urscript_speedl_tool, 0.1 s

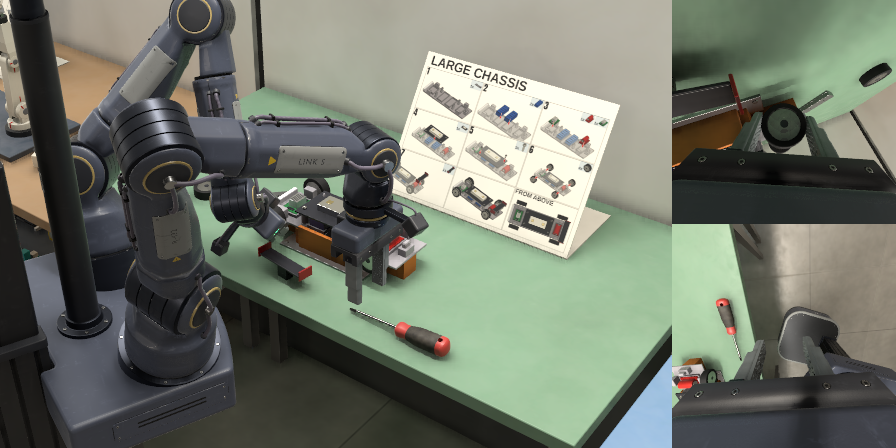R 36 884 1201, 0 100 0, -62 0 -78, 48. L -137 1045 1635, 20 64 74, -71 -42 56, 55. Base. Camera 1101, -1 54 84, 100 1 0

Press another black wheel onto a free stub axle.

speedl(in_tool([0.000, 0.000, 0.000, 0.00, 0.00, 0.00]), a=5) # right
rq_move(143) # right
speedl(in_tool([-0.028, 0.002, 0.023, 0.00, 0.00, 0.00]), a=5) # left
rq_move(150) # left
set_base([0.000, 0.000, 0.00])
